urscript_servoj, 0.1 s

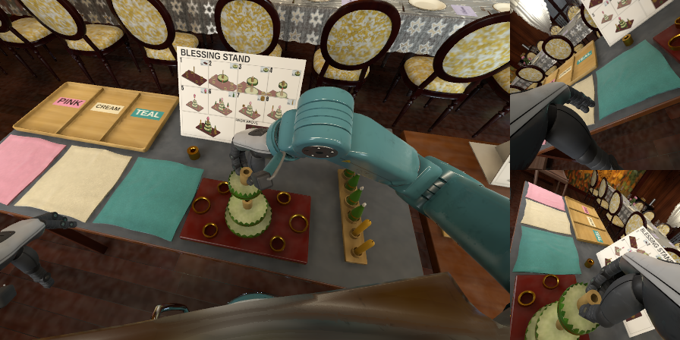R joints 51 26 -53 134 -140 96 -127, 370 -27 238, -7 14 -99, 88 48 0, 16, tips 16 31 124, 22 62 125, 4 62 125. L joints -32 33 33 143 42 -75 10, 295 379 144, 0 0 -100, -100 0 0, 96, tips 15 12 123, 21 -106 124, 4 -106 125. Torso joints 363. Base. Head -8 55. Camera 121 -10 609, 57 -8 -82, -14 -99 0
servoj([0.8854, 0.4501, -0.9326, 2.3395, -2.4512, 1.6775, -2.2229]) # right
rq_move(211) # right
set_thumb([0.016, 0.031, 0.124]) # right
set_index([0.022, 0.062, 0.125]) # right
set_middle([0.004, 0.062, 0.125]) # right
servoj([-0.5523, 0.5841, 0.5695, 2.4880, 0.7348, -1.3157, 0.1707]) # left
rq_move(0) # left
set_thumb([0.015, 0.012, 0.123]) # left
set_index([0.021, -0.106, 0.124]) # left
set_middle([0.004, -0.106, 0.125]) # left
set_torso([0.363])
set_base([0.000, 0.000, 0.0000])
set_head([-0.1390, 0.9606])

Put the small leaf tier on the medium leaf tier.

servoj([0.8725, 0.4575, -0.9430, 2.3362, -2.4662, 1.6595, -2.2267]) # right
rq_move(252) # right
set_thumb([0.019, 0.054, 0.116]) # right
set_index([0.021, 0.048, 0.119]) # right
set_middle([0.005, 0.054, 0.122]) # right
set_base([0.000, 0.000, 0.0004])
